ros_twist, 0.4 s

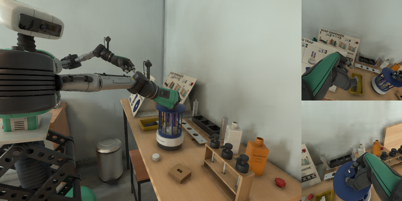R 582 -268 216, 49 57 -66, 76 -66 0, 15, tips 15 26 124, 15 67 125, 7 45 63, -10 43 56, -22 42 51. L 506 54 325, 21 -74 -64, -96 -27 0, 17, tips 15 -25 124, 16 -69 125, 7 -43 74, -10 -40 66, -22 -39 60. Camera 211 -812 442, 42 85 -31, 90 -44 0

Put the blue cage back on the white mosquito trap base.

right_twist: {linear: {x: 0.002, y: 0.000, z: 0.000}, angular: {x: 0.00, y: 0.00, z: 0.00}}
right_gripper: {position: 0.016}
right_thumb: {thumb_x: -0.004, thumb_y: -0.055, thumb_z: 0.015}
right_index: {index_x: -0.008, index_y: 0.053, index_z: 0.015}
right_middle: {middle_x: 0.000, middle_y: 0.000, middle_z: 0.000}
right_ring: {ring_x: 0.000, ring_y: 0.000, ring_z: 0.000}
right_little: {little_x: 0.000, little_y: 0.000, little_z: 0.000}
left_twist: {linear: {x: 0.000, y: 0.000, z: 0.000}, angular: {x: 0.00, y: 0.00, z: 0.00}}
left_gripper: {position: 0.017}
left_thumb: {thumb_x: 0.000, thumb_y: 0.000, thumb_z: 0.000}
left_index: {index_x: 0.000, index_y: 0.000, index_z: 0.000}
left_middle: {middle_x: 0.000, middle_y: 0.000, middle_z: 0.000}
left_ring: {ring_x: 0.000, ring_y: 0.000, ring_z: 0.000}
left_little: {little_x: 0.000, little_y: 0.000, little_z: 0.000}
